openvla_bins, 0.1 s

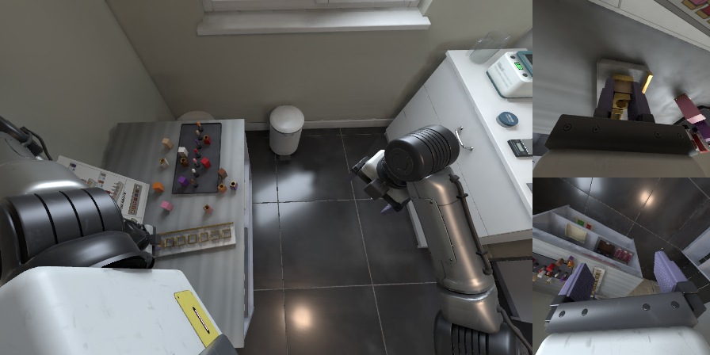R 241 31 503, 0 40 92, 65 70 -30, 94. L -397 237 779, 0 40 92, -16 -91 39, 23. Base. Camera 857, 0 -40 -92

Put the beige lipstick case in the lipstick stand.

128 128 128 128 128 128 255 128 127 126 128 128 128 37 128 128 128
